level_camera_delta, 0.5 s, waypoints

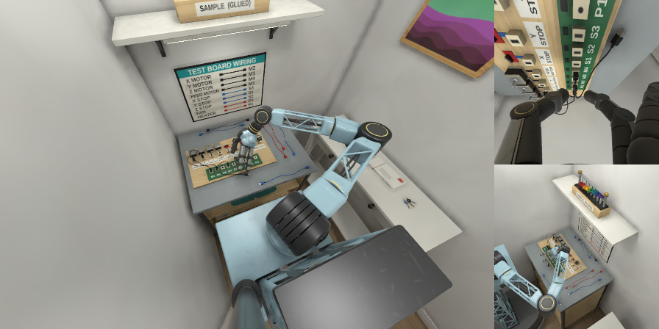R -69 766 559, -54 80 -26, 37 -5 -93, 26, tips 0 -26 176, 30 123 159, 0 24 178, -30 125 157. Base. Camera 898, 0 84 54, 100 0 0

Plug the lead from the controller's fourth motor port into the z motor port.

R525503490508504472507t500497500i500502498m500504500r500500500 B500500500
